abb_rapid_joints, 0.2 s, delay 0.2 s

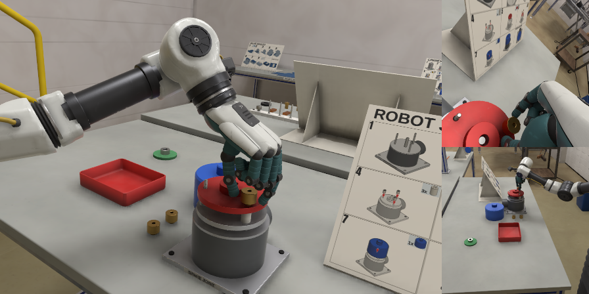R joints 48 41 61 -1 -89 50, 497 -663 150, -1 0 -100, 23 -97 0, 18, tips 15 24 124, 15 70 126, 6 43 74, -10 41 66, -21 39 59. Torso joints 335. Base. Camera 79 -900 387, 77 54 -33, 60 -80 8
MoveAbsJ [48.0,41.3,61.1,-0.9,-89.5,50.5], vmax, fine, tool0;
g_MoveTo 17.6;
Set_thumb [15.5,24.1,124.0];
Set_index [15.0,70.0,125.7];
Set_middle [6.3,43.3,73.9];
Set_ring [-9.7,40.5,65.5];
Set_little [-21.4,39.5,59.1];
Set_torso [335.2];
Set_base [0.0,0.0,0.0];

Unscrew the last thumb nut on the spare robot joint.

MoveAbsJ [48.0,41.3,61.0,-0.9,-89.4,50.4], vmax, fine, tool0;
g_MoveTo 10.5;
Set_thumb [14.5,28.1,125.0];
Set_index [15.0,64.0,125.7];
Set_middle [6.3,43.5,73.3];
Set_ring [-9.7,40.6,65.4];
Set_little [-20.9,39.5,59.2];
Set_base [0.1,0.1,0.0];
